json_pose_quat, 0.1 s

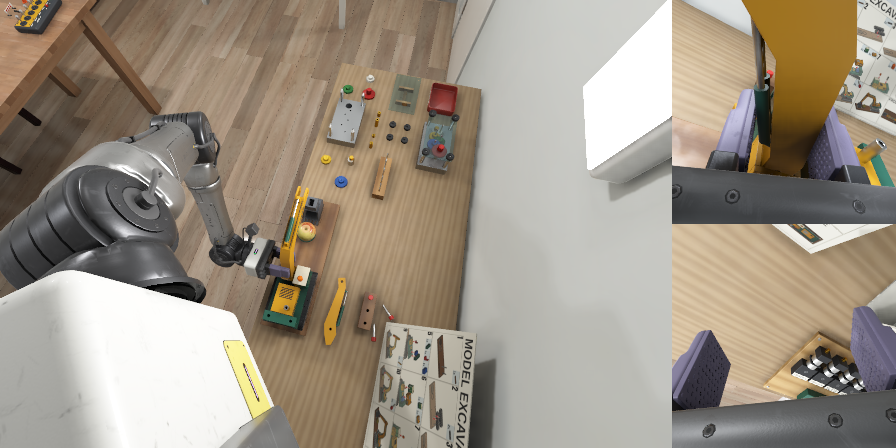R 60 -240 210, -2 -1 -100, 2 -100 1, 94. L 169 278 143, 73 -68 0, -65 -70 30, 39. Base. Head 61 69. Camera 187 49 937, 18 31 -93, 87 -49 0
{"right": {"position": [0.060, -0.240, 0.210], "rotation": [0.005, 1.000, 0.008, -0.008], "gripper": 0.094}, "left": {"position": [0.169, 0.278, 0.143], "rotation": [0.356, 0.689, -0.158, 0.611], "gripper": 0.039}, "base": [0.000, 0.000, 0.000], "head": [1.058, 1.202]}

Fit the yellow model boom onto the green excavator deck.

{"right": {"rotation": [0.004, 1.000, 0.008, -0.007]}, "left": {"position": [0.169, 0.278, 0.138], "rotation": [0.355, 0.689, -0.159, 0.611], "gripper": 0.029}, "head": [1.055, 1.201]}
